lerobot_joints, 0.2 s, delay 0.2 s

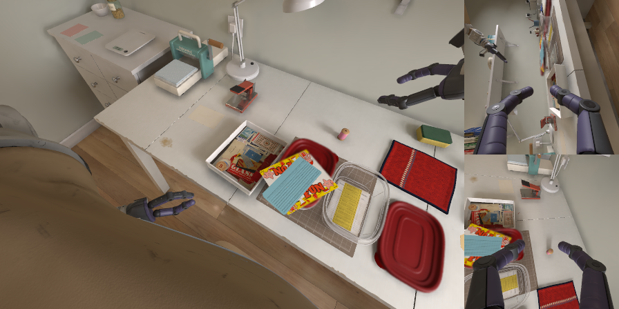R joints 97 20 -85 63 -55 15 149, 584 -59 1087, 33 62 -71, 94 -25 22, 53, tips 0 -35 146, 0 35 146. L joints -41 57 -49 106 41 39 26, 183 247 864, 79 -61 -9, -7 5 -100, 26, tips 0 22 146, 0 -21 146. Torso joints 529. Camera 77 40 1386, 46 30 -83, 55 -84 0
{"right_j1.pos": 97.0, "right_j2.pos": 19.6, "right_j3.pos": -85.2, "right_j4.pos": 62.6, "right_j5.pos": -55.1, "right_j6.pos": 14.5, "right_j7.pos": 149.2, "right_grip.pos": 42, "right_thumb_x.pos": 0.0, "right_thumb_y.pos": -35.1, "right_thumb_z.pos": 145.8, "right_index_x.pos": 0.0, "right_index_y.pos": 34.8, "right_index_z.pos": 146.2, "left_j1.pos": -41.1, "left_j2.pos": 56.7, "left_j3.pos": -48.5, "left_j4.pos": 106.5, "left_j5.pos": 41.1, "left_j6.pos": 38.5, "left_j7.pos": 25.8, "left_grip.pos": 21, "left_thumb_x.pos": 0.0, "left_thumb_y.pos": 21.6, "left_thumb_z.pos": 146.1, "left_index_x.pos": 0.0, "left_index_y.pos": -21.0, "left_index_z.pos": 146.2, "t1.pos": 529.4}

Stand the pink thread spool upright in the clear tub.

{"right_j1.pos": 92.6, "right_j2.pos": 16.0, "right_j3.pos": -79.4, "right_j4.pos": 51.2, "right_j5.pos": -49.5, "right_j6.pos": 6.2, "right_j7.pos": 161.8, "right_grip.pos": 43, "right_thumb_x.pos": 0.0, "right_thumb_y.pos": -34.7, "right_thumb_z.pos": 145.8, "right_index_x.pos": 0.0, "right_index_y.pos": 35.0, "right_index_z.pos": 146.1, "left_j1.pos": -41.1, "left_j2.pos": 56.7, "left_j3.pos": -48.5, "left_j4.pos": 106.4, "left_j5.pos": 41.1, "left_j6.pos": 38.6, "left_j7.pos": 25.8, "left_grip.pos": 21, "left_thumb_x.pos": 0.0, "left_thumb_y.pos": 21.6, "left_thumb_z.pos": 146.1, "left_index_x.pos": 0.0, "left_index_y.pos": -21.3, "left_index_z.pos": 146.3, "t1.pos": 529.4}
